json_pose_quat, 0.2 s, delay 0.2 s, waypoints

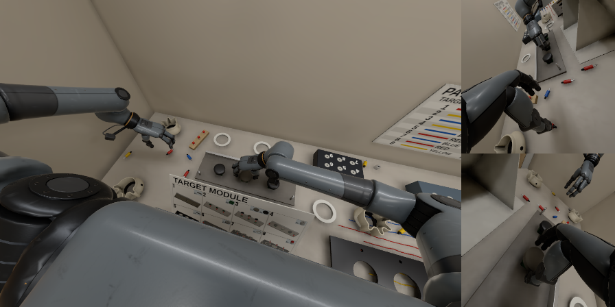R 416 43 53, 0 0 -100, -2 100 0, 65, tips 16 5 124, 27 87 125, 6 87 125, -13 41 61. L 410 434 133, 0 0 -100, -36 93 0, 70, tips 17 -4 124, 27 -90 125, 6 -90 125, -13 -40 66. Base. Head 17 57. Camera 117 21 688, 52 16 -84, 29 -96 0
{"right": {"position": [0.416, 0.043, 0.053], "rotation": [0.002, -0.010, 1.000, -0.001], "gripper": 0.065, "thumb": [0.016, 0.005, 0.124], "index": [0.027, 0.087, 0.125], "middle": [0.006, 0.087, 0.125], "ring": [-0.013, 0.041, 0.061]}, "left": {"position": [0.410, 0.434, 0.133], "rotation": [0.000, -0.184, 0.983, 0.001], "gripper": 0.070, "thumb": [0.017, -0.004, 0.124], "index": [0.027, -0.090, 0.125], "middle": [0.006, -0.090, 0.125], "ring": [-0.013, -0.040, 0.066]}, "base": [0.000, 0.000, 0.000], "head": [0.299, 1.000]}

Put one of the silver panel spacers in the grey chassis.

{"right": {"position": [0.416, 0.042, 0.070], "rotation": [0.001, -0.003, 1.000, 0.000], "gripper": 0.067, "index": [0.028, 0.089, 0.125], "middle": [0.006, 0.089, 0.125], "ring": [-0.013, 0.040, 0.066]}, "left": {"position": [0.410, 0.433, 0.133], "rotation": [-0.001, -0.181, 0.984, 0.001]}, "base": [0.000, 0.000, 0.001], "head": [0.289, 0.997]}
